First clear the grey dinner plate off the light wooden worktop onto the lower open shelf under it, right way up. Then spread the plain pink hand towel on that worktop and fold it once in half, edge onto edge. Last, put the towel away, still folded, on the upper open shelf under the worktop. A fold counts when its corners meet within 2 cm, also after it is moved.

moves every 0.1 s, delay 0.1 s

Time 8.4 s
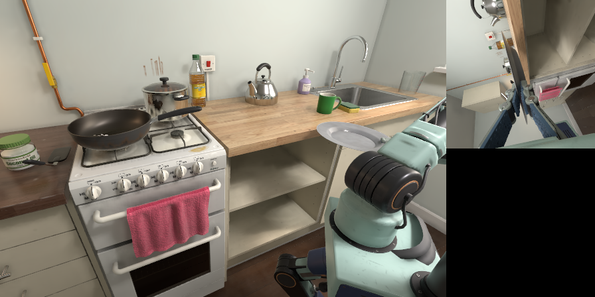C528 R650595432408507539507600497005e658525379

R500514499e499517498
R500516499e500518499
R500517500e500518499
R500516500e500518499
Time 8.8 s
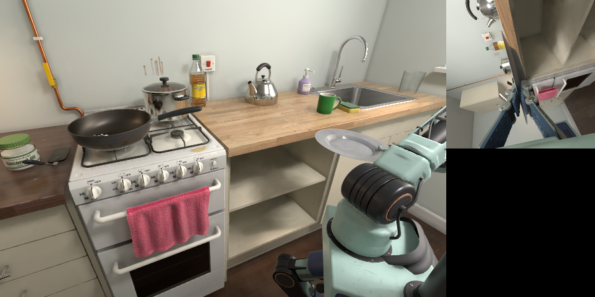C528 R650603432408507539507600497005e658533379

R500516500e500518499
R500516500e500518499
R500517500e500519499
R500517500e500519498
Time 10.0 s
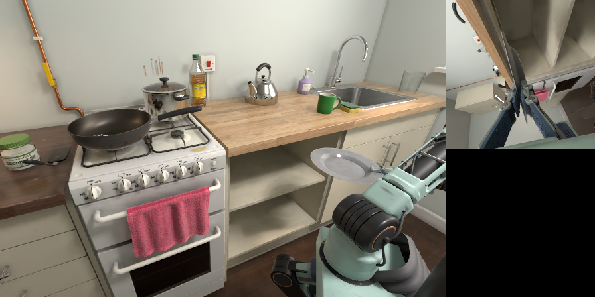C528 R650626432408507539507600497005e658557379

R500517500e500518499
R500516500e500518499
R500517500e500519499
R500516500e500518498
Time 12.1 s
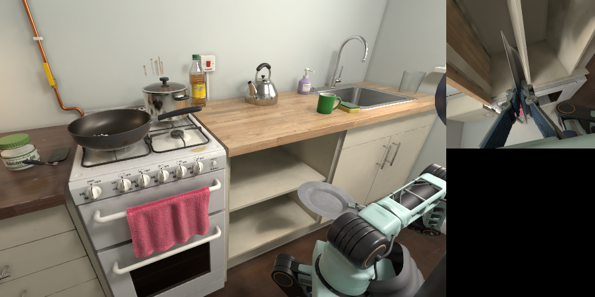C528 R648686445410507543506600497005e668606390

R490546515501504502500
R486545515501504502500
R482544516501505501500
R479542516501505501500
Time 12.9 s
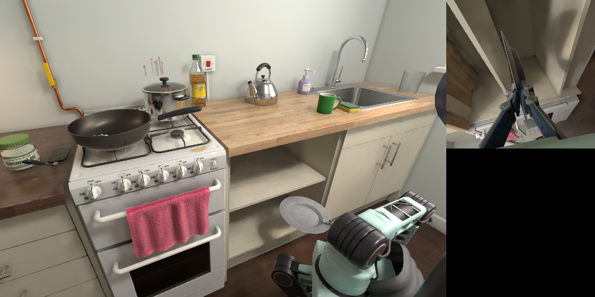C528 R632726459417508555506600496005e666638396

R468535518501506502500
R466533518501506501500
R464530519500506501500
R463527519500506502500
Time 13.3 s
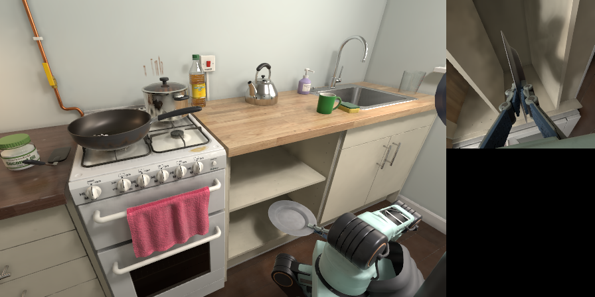C528 R617742466423509563507600494005e661650399

R461525520501506501500
R460522521501506501500
R458518522501507501500
R458517521501507501500
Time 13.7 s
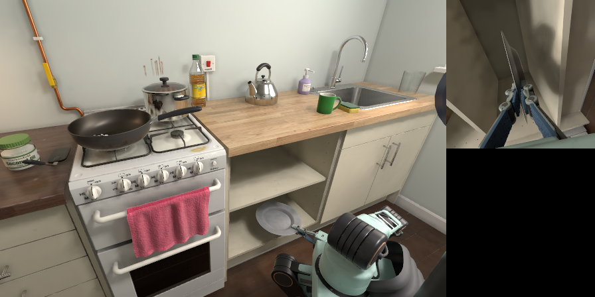C528 R600754475430511570507599491005e655660402

R457516521501506501500
R460515521501506501500
R464514519500506501500
R469515515500504500500e474513514
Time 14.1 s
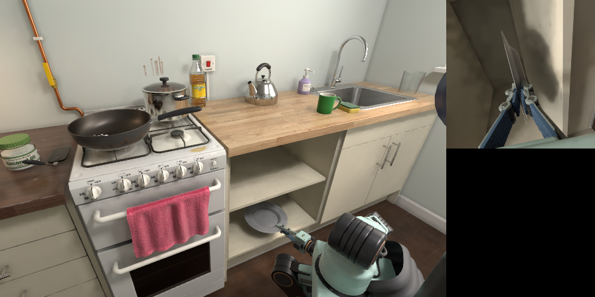C528 R581762484438514577508599488005e646670404

R475515512500503500500e468505524
R481514509500502500500e466501525
R487514507499501499500e470499520
R492515505498500499500e474500515
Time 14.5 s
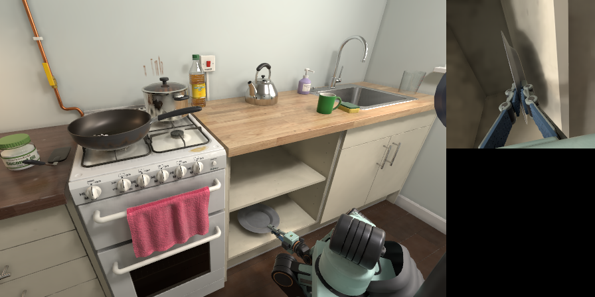C528 R571770488442519580510598484005e634673413

R495515504498500499500e474501513
R495513503499500499500e476502510
R497508502e485501505
Re495499501
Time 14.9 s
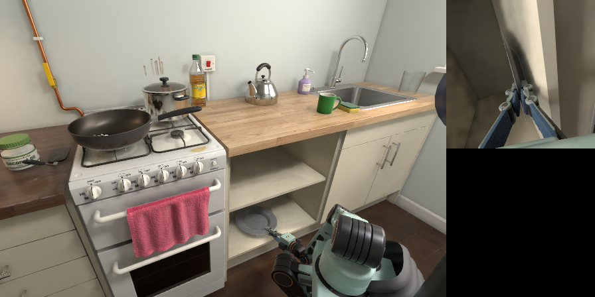C528 R569776490444523579513597481004e622674419

R500501500500500501500
R500500500499500500500
hold
hold
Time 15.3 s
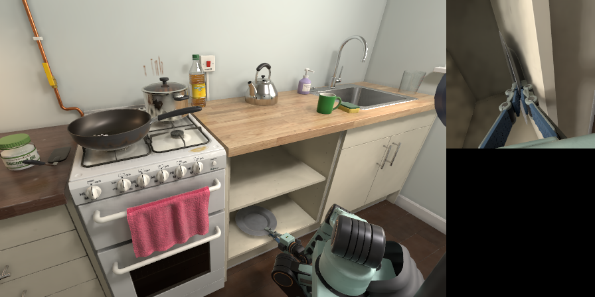C528 R569777490444524579514597480004e621674420

hold
hold
hold
R500500499
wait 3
R500498500500500499510
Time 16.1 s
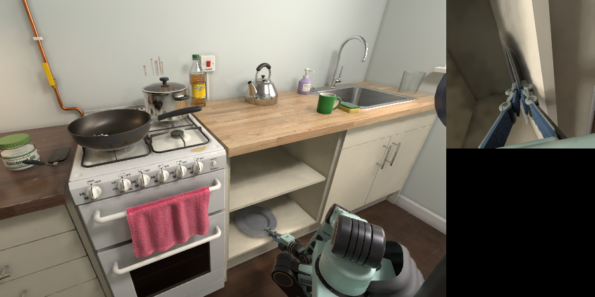C528 R569777490444525579514597480004e621674420

R500496500500500499522
R501494500
R502494498500500501500
R507497488
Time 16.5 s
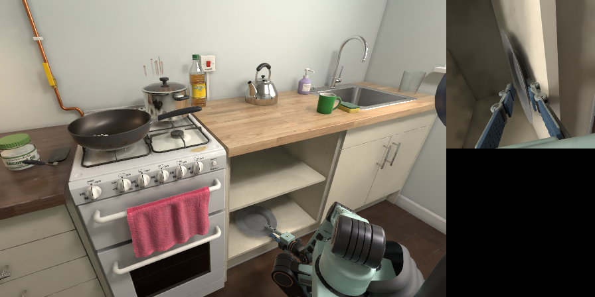C528 R569775490444525579515597480028e622672421

R514498478
R517496475500498501500
R516493478500495502500
R513487481499490504500
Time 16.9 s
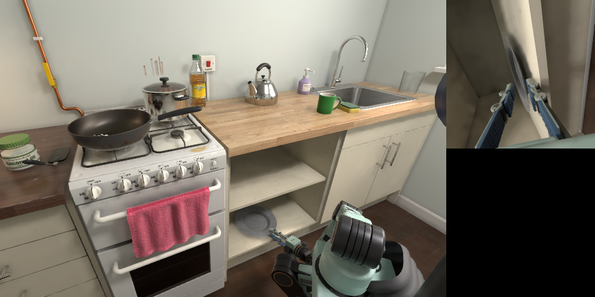C528 R575774481443525578514597479028e627669419

R510481483498486506500
R510478484497483507500
R509480485497483506500
R505488492498490504500
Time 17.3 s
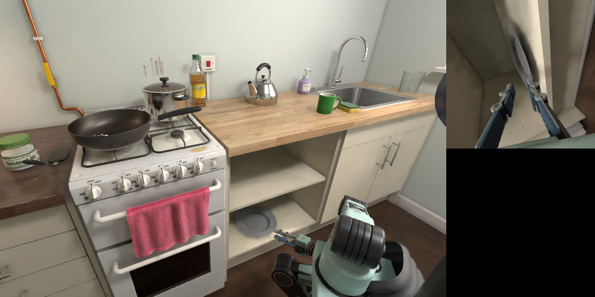C528 R581765474426522563510597478028e632663421

R501496498
hold
R500500500
hold
R500497500e500497500
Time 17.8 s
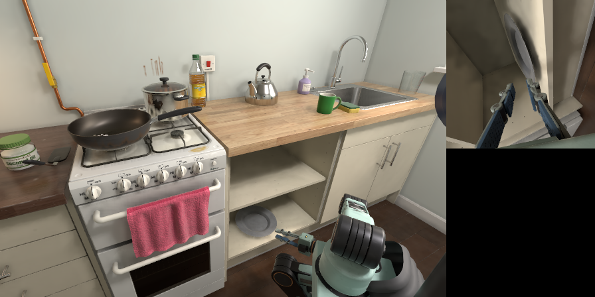C528 R581763472422521559509597478028e632661422

R500492500e500492500
R500487500e500487500
R500483500e501482500
R500478500e502477501
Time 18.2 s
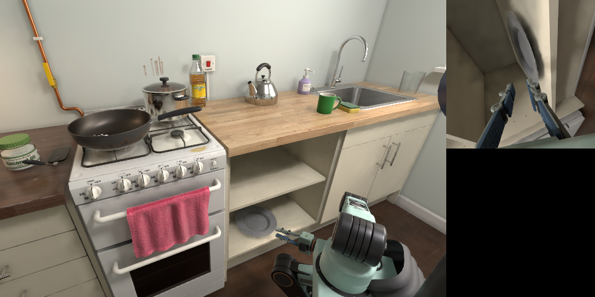C528 R581760472422521559509597478028e632658422

R500477500e501476502
R500479501e500479501
R500481500e500481500
R500483500e500483499
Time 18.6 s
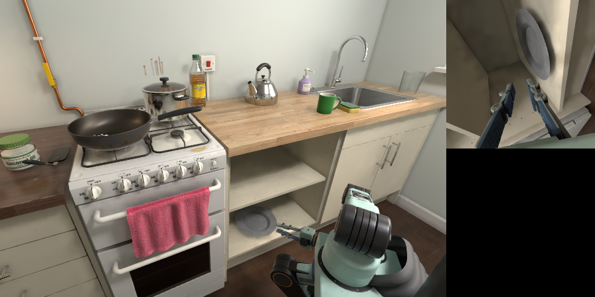C528 R581750473422521559509597478028e633648422

R500483500e500483499
R500482500e500481500
R500483500e499483500
R500482500e500482500
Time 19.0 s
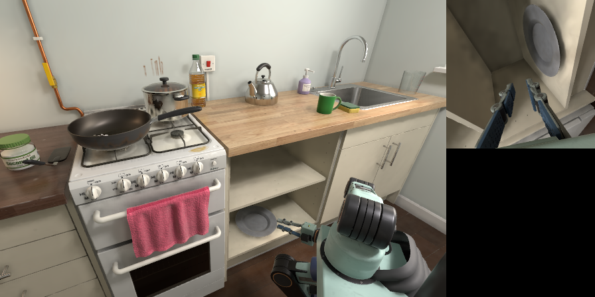C528 R581742473422521559509597478028e633640422

R500483500e500482499
R500481500e500481500
R500481500e500481500
R500482500e500481500
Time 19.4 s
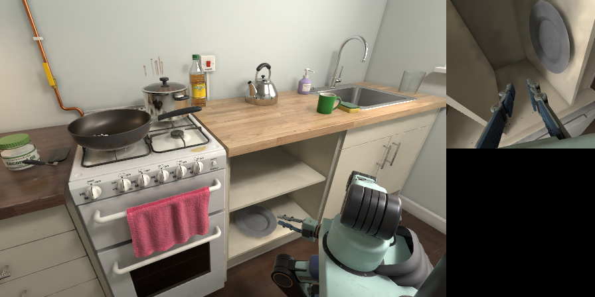C528 R581734472422521559509597478028e633632422

R500483500e500483500
R500484500e500483500
R500484500e500484500
R500484500e499484499
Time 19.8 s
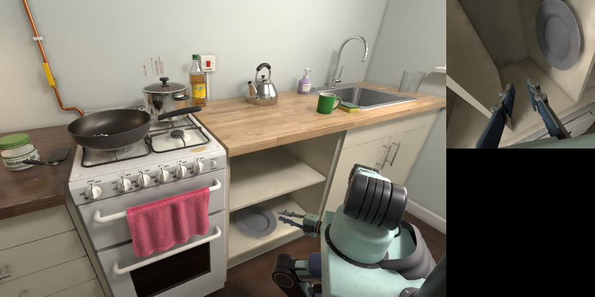C528 R581726473422521559509597478028e633624422

R500481500e499481499
R500479500e500479500
R500480500e500480500
R500483500e500482499
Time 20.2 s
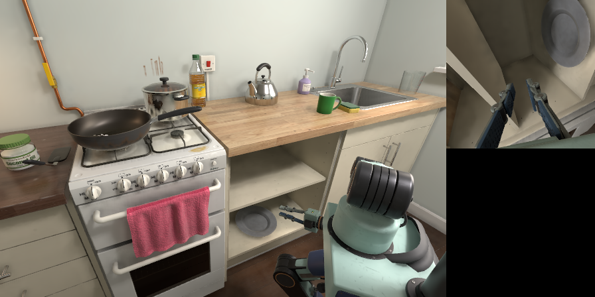C528 R581718473422521559509597478028e633616422

R500486500e499485498
R500490500e498490498
hold
R500499500
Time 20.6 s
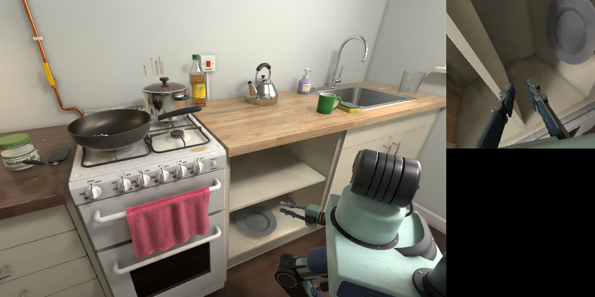C528 R581712472422521559509597478028e632609421

hold
hold
hold
R491495496506495499500
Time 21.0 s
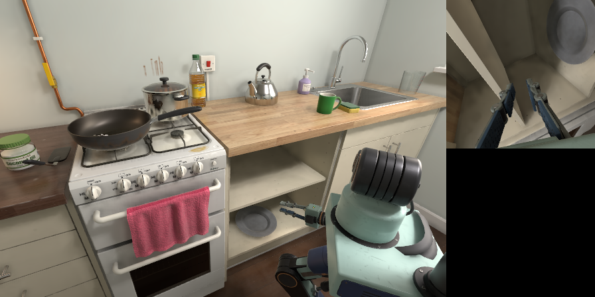C528 R581711472422521559509597478028e632609421

R483492492512490498500
R480492490514489499500
R480491490515489499500
R480490491515489499500
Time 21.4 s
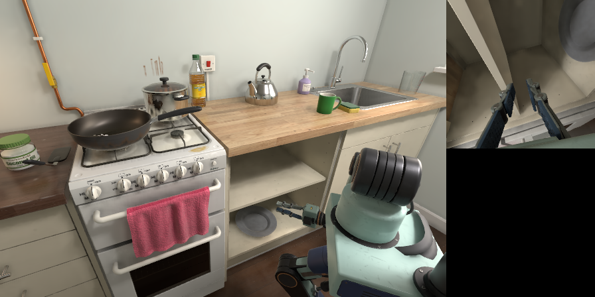C528 R574708469414512550512599496028e630612422

R480491490515488499500
R480491490515488499500
R480491491514489499500
R480491491514489499500
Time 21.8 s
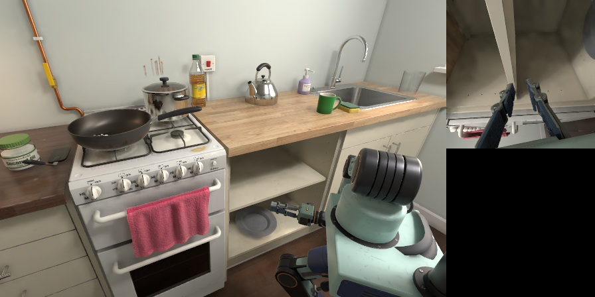C528 R565704465407504536512597521028e625615422

R480491490514489499500
R480491489515489499500
R479491489515490499500
R477491486514490500500
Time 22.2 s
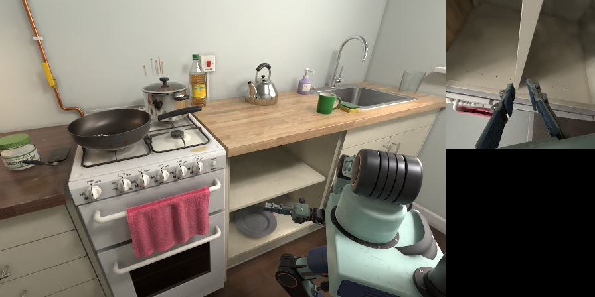C528 R556700460402499520508589544028e620616424

R476490484514490500500
R474490480514490501500
R473489478514491502500
R472488476514492503500
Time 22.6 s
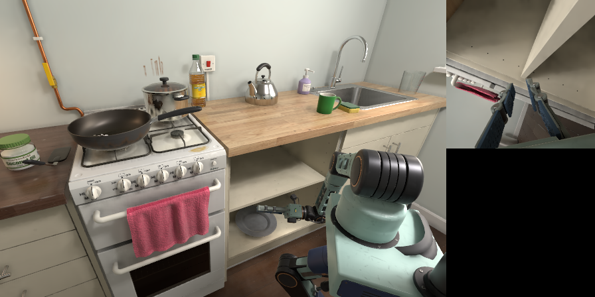C528 R545696452400495505499578563028e614614427

R470488473514492503500e483492509
R468488469513493503500e481492509
R467488467513493504500
R465487465513493505500
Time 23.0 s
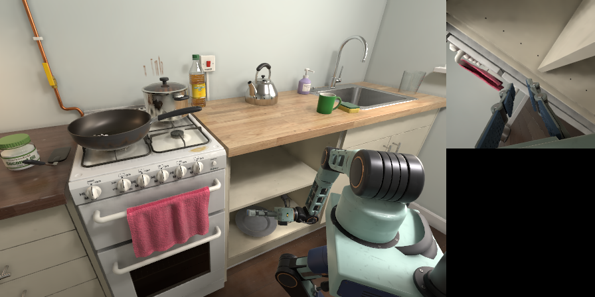C528 R532691439401491492488563577028e607610431

R464486464513493506500
R464486462513493506500
R465487464513494505500
R464487463513494505500
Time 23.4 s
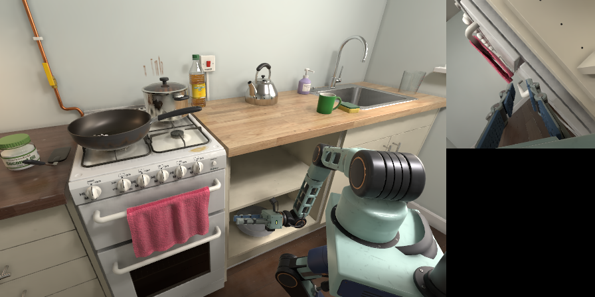C528 R516685423403485480475545586028e600608433

R467487466512494505500e478496504
R481492479507496503500e485497503
R494498494
R500500500
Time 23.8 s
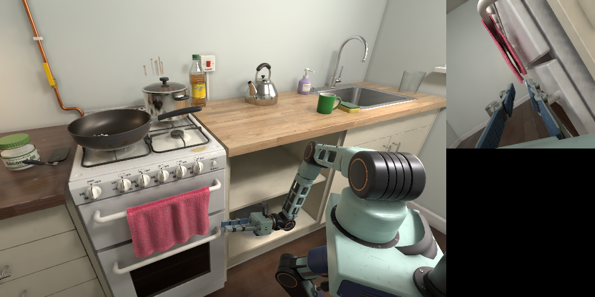C528 R505680411406483471467531589028e592607435

R501500501500500500500
R499500499
R488498494
R477497489
